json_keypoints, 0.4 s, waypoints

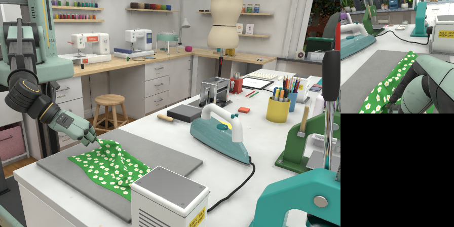R 740 -158 77, -2 62 -79, 100 4 0, 1, tips 15 28 124, 19 42 122, 7 45 62, -10 43 55. Camera 1362 -622 450, -55 76 -35, 80 59 3
{"arm": {"points": [742.7, -231.6, 171.3, 729.8, -158.0, 76.8, 750.7, -157.3, 76.9], "thumb": [14.8, 27.5, 123.8], "index": [19.1, 41.6, 122.1], "middle": [6.5, 45.3, 62.4], "ring": [-10.2, 43.4, 55.5]}}

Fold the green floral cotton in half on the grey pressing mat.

{"arm": {"points": [742.0, -271.2, 131.3, 727.1, -198.0, 36.8, 747.1, -196.6, 36.9], "thumb": [15.9, 32.5, 122.8], "index": [19.2, 39.2, 120.7], "middle": [6.5, 44.6, 63.1], "ring": [-10.2, 42.8, 55.6]}}
